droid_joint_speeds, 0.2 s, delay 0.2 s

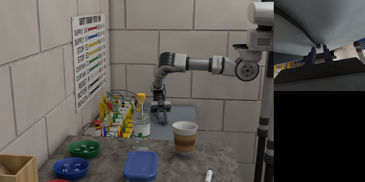R joints -5 96 127 87 -106 -106 -6, 641 -110 19, -28 73 -62, -93 -36 0, 25. Torso joints 689. Base. Camera 363 1634 641, 23 -94 -25, -97 -24 0

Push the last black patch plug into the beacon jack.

[0.00, 0.00, 0.00, 0.01, 0.01, 0.00, 0.00, 0.78, 0.000, 0.000, 0.000, 0.00]
